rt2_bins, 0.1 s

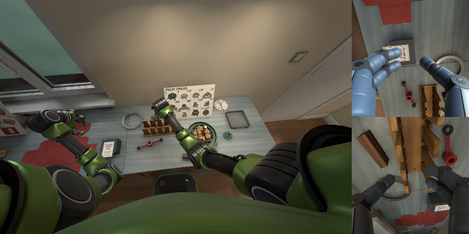R 574 98 178, -7 26 -96, -100 -1 7, 48, tips 0 -33 145, 12 31 147, -12 32 147. L 457 520 314, 3 17 -99, 99 -17 0, 29, tips 0 24 145, 12 -23 146, -12 -22 147. Base. Head -6 59. Camera 102 -4 950, 51 -5 -86, -10 -99 0

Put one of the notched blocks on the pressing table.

0 121 111 130 116 127 125 62 128 121 128 128 134 128 128 134 128 128 128 128 128 128 128 197 128 128 128 128 128 128 128 128 128 128 128 128 128 128
